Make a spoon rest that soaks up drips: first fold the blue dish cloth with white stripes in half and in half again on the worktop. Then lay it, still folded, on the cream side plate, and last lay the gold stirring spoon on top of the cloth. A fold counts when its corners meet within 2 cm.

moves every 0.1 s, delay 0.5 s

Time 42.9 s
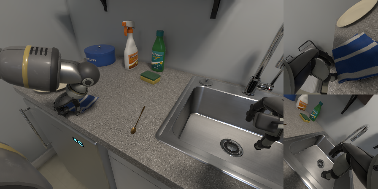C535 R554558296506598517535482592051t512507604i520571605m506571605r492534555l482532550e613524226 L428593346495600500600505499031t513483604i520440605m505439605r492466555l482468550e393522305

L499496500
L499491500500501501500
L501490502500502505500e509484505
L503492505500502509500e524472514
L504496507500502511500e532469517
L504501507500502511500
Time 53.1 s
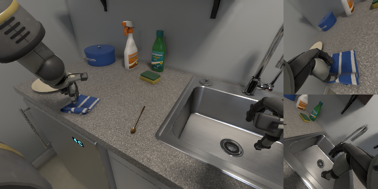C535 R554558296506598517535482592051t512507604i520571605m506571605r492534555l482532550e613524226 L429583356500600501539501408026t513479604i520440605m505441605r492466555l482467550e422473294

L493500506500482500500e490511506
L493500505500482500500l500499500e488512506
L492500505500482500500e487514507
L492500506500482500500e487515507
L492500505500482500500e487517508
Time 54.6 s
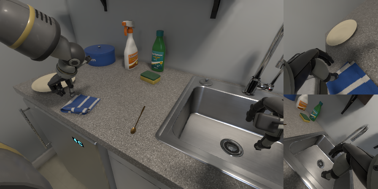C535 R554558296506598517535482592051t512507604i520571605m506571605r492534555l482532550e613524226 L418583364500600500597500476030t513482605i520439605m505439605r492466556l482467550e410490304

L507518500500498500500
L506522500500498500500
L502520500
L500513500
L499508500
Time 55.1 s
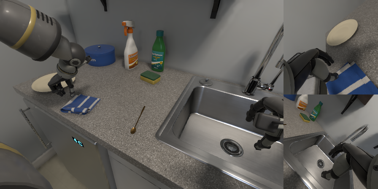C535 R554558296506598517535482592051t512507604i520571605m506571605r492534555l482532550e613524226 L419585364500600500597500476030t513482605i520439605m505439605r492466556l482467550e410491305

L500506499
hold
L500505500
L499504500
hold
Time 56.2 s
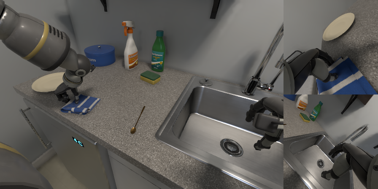C535 R554558296506598517535482592051t512507604i520571605m506571605r492534555l482532550e613524226 L420593364501600500598500478030t512482604i520439605m505439605r492466556l482467550e412496309

L502503499i500504500m500505500
L503503499i500504500m500505500
L503503499t500497501i500505500m500505500
L503504499m500506500
L503504499t500498501i500505500m500506500
L502504498t501497500i500505500m500506499
L502504498t501497500i500505500m500506499
L502504499t501497501i500505500m500506500
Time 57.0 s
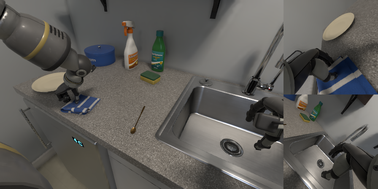C535 R554558296506598517535482592051t512507604i520571605m506571605r492534555l482532550e613524226 L421593364500600500598500478020t512478604i520444605m505446606r492466556l482467550e412496310

L502504499i500505500m500505500
Lt500497501i500506500m500506500
Lt500495500i500506499m500507499
Lt500494500i500507499m500504499
L500504499t500496499i500504499m499504498
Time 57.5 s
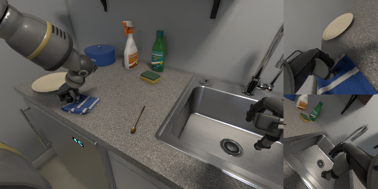C535 R554558296506598517535482592051t512507604i520571605m506571605r492534555l482532550e613524226 L423593363500600500598500478007t512472604i520452605m505453606r492466556l482467550e413495310

Lt501489496i498507498m499508496r500500499
Lt502481493i496510496m498512494r500500497l501500498
Lt502477491i496511495m498514493
hold
Lr500500498l500500498
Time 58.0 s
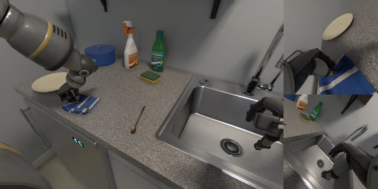C535 R554558296506598517535482592051t512507604i520571605m506571605r492534555l482532550e613524226 L423592363500600500598500478000t513470606i521457606m506456607r492466556l482467550e413495310

Lr500500498
Lr500500498l500500498
L497502504499501500500r500500498l500500498
L492499511499503500500r500500498
L485495521500505500500i495509496r500500498l500499498
L480490528500507500500r500499498
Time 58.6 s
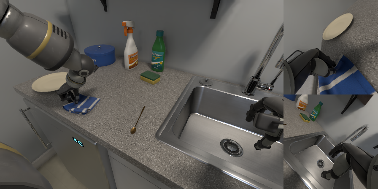C535 R554558296506598517535482592051t512507604i520571605m506571605r492534555l482532550e613524226 L423592363500600500598500478000t512469605i522459605m505458607r492467552l482467547e413495310

L478486531500508500500
L477486532500508501500i497510496l500499499
L476489531500508501500r500499499
L475494527500508500500
L474497523500507500500e495509502
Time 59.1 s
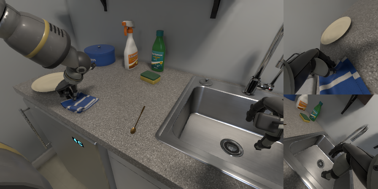C535 R554558296506598517535482592051t512507604i520571605m506571605r492534555l482532550e613524226 L418590371500600500596500472000t512469605i520459605m505458607r492466549l482466544e411497309

L474499521501507500500r499499499
L474500520501507500500
L473501520500506500500
L473501521500506500500r500499500
L474501521500507500500
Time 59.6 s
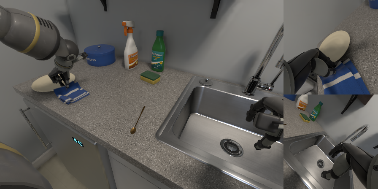C535 R554558296506598517535482592051t512507604i520571605m506571605r492534555l482532550e613524226 L405585386500600499591500458000t512469605i521460605m505458607r492465548l482465543e408502310

L474502519500506500500
L475504518500505500500
L477506518501504500500
L478506518501503500500
L479506515500503501500
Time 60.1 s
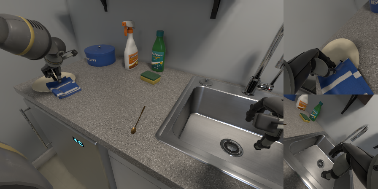C535 R554558296506598517535482592051t512507604i520571605m506571605r492534555l482532550e613524226 L392586396500600499586500449000t512469605i521460605m505458607r491464547l482465543e405508311

L483505513500503501500
L489503509
hold
L499500501
hold
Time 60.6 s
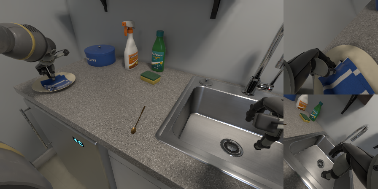C535 R554558296506598517535482592051t512507604i520571605m506571605r492534555l482532550e613524226 L378588406500600499581500441000t512469605i521460605m505458607r491464547l482465543e407521317

hold
hold
L500500500502500503500
L500499500505500506500
L500499501507500508500
L500500501508500510500
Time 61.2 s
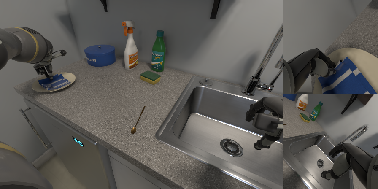C535 R554558296506598517535482592051t512507604i520571605m506571605r492534555l482532550e613524226 L375589408499600499580500440000t512469605i521460605m505458607r491464547l482465543e409525319

L500500501509500512500
L499500500509500512500e509487503
L499499500509500511500
L499500500509500511500
L499500501508500509500
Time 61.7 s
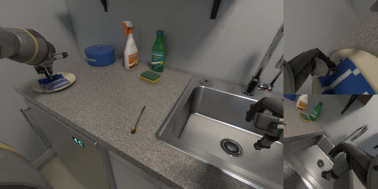C535 R554558296506598517535482592051t512507604i520571605m506571605r492534555l482532550e613524226 L375589409488599508579515441000t512469605i521460605m505458607r491464547l482465543e409521318

L499500500506500507500
L500500500503500504500
hold
hold
Lt503478491
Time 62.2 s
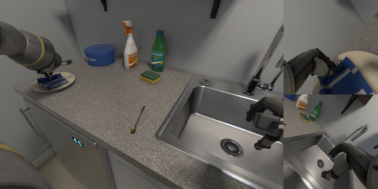C535 R554558296506598517535482592051t512507604i520571605m506571605r492534555l482532550e613524226 L373588409469592524574539445000t512469605i521460605m505458607r491464547l482465543e413515319

Lt502486495i498501499m500504496r500501501l500500501
Lt501502499i500489502m500490499r500501502l501502504
Lt501514499i500479501m500480499r500502507l500501504
L500499500t501517499i500481499m500480499l500501503
Lt500514500i499484499
L500500500t500506500i499492499m500495500l500500501
Lr500500502l500500501
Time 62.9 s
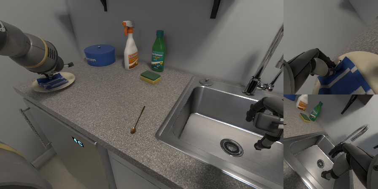C535 R554558296506598517535482592051t512507604i520571605m506571605r492534555l482532550e613524226 L373588409465590526572543446000t512469605i521459605m506457606r492464548l482465544e414515319

hold
Ll501500501
Ll501501502
hold
hold
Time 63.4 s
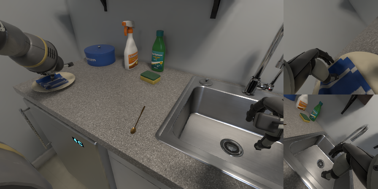C535 R554558296506598517535482592051t512507604i520571605m506571605r492534555l482532550e613524226 L373588409465590526572543446036t512485604i520437606m506436605r492466554l481466548e414515319

L500499500
L500498500
L499495501
L499491501
L500485501
L503482500498501498500e499487495
L509483499495504494500e496484492
L515486497492506490500
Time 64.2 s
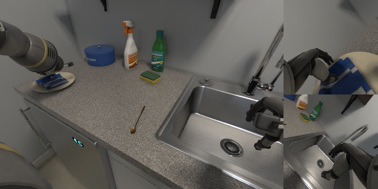C535 R554558296506598517535482592051t512507604i520571605m506571605r492534555l482532550e613524226 L373587409465590526572543446036t513485604i520437605m505436605r492466556l482467550e414515319

L518489496490506489500
L519489496490506489500
L516491496492506490500
L513494497494505492500
L507497498496503496500
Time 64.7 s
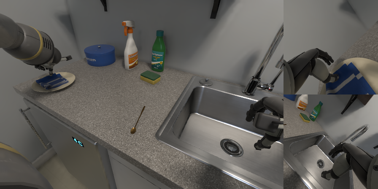C535 R554558296506598517535482592051t512507604i520571605m506571605r492534555l482532550e613524226 L376579409472593523572536441036t513485604i520437605m505436605r492466556l482467550e411508315

hold
hold
hold
hold
hold
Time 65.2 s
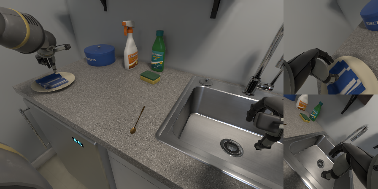C535 R554558296506598517535482592051t512507604i520571605m506571605r492534555l482532550e613523226 L385575407490599511571515431036t513485604i520437605m505436605r492466556l482467550e407506311

hold
L499500500
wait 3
Li500499500m500501500
Lt500506501i499492501m499509496
Lt500515501i496483501m499521482
Lt500522499i494480499m500525466
Lt500520498i495483497m500517466
Li498490498m501505477
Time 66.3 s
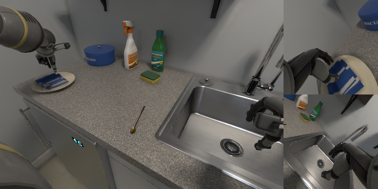C535 R554558296506598517535482592051t512507604i520571605m506571605r492534555l482532550e613523226 L384575407490599510570514430036t513485604i520437605m505437605r492466556l482467550e406506311

Li498495499m501500490
Lm500500496
hold
L501501501t500492501i499503501
L501503501t500489501i500505501m500500499
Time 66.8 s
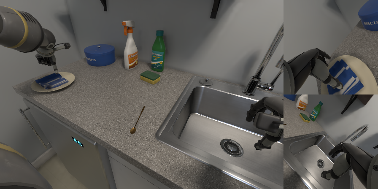C535 R554558296506598517535482592051t512507604i520571605m506571605r492534555l482532550e613523226 L384575407490599510570514430059t512509604i514413604m505463567r492466556l482467550e406506311

L501505502499501499500t500487501i500508501
L501506503498501498500t500488500i500510500
L502507503498502498500t500489500i500510500
L502507503t500489500i500510500
L502507503499501499500t500494500i500511500
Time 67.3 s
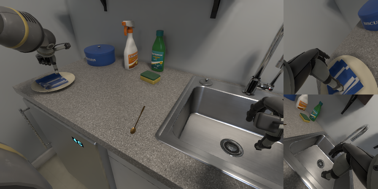C535 R554558296506598517535482592051t512507604i520571605m506571605r492534555l482532550e613523226 L385575407490599510570514430053t513504604i512415605m505463563r492466556l482467550e407507312

L502507503498501498500t500496500i500505500
L502508502498502498500i500505500
L502508502498502498500t500498500i500503500
L502507503498502499500t500498500i500505500r500500499
L502507503498501499500t501500500i500501500
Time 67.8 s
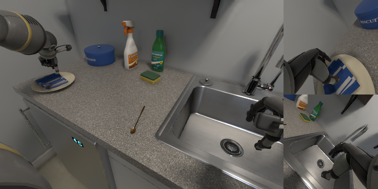C535 R554558296506598517535482592051t512507604i520571605m506571605r492534555l482532550e613523226 L386579408493599508569510428028t513488604i513431605m505463562r492466556l482467550e407510313

L502507503499501498500t500497500i500503500
L502507503499502498500t500499500i500499500
L502506503498502499500
L502506502498501499500t500501500i500499500
L502504502
